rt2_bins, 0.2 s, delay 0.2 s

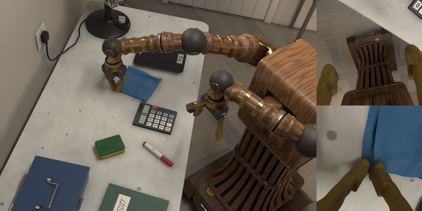R 529 -477 755, -6 9 -99, -50 86 10, 3. L 425 -62 920, 0 0 -100, 0 -100 0, 100. Camera 1096 444 1965, -42 -48 -77, -82 56 10

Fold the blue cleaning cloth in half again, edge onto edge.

0 127 130 134 128 128 128 240 128 128 128 128 128 128 0
